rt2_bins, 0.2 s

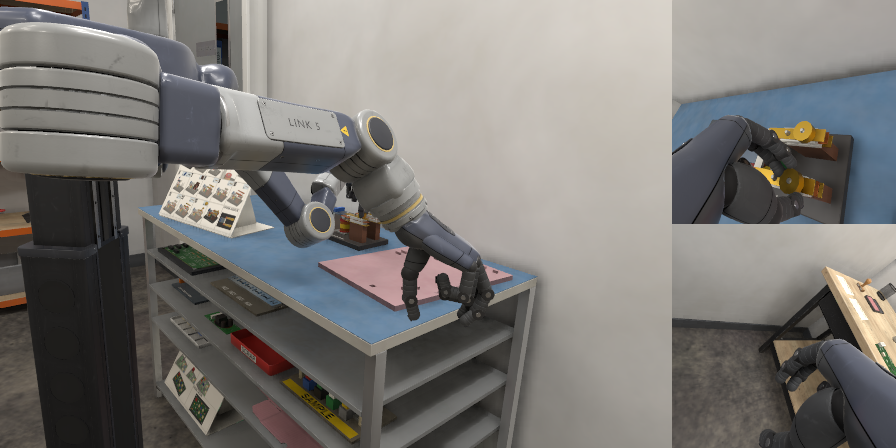R 493 -241 175, 1 0 -100, 100 0 1, 49, tips 15 14 125, 24 79 126, 6 78 125, -10 40 66, -21 40 60. L 416 584 114, 0 2 -100, -14 -99 -2, 23, tips 15 -27 125, 24 -66 126, 6 -66 126, -10 -40 66, -21 -39 59. Base. Camera 366 -797 428, -2 97 -25, 100 3 4

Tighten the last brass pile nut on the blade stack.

0 128 128 128 128 128 128 124 128 128 128 128 128 128 128 128 128 128 128 128 128 128 128 127 128 127 127 129 66 244 129 115 124 127 134 126 128 134 125 128 128 126 128 128 127 128 128 128
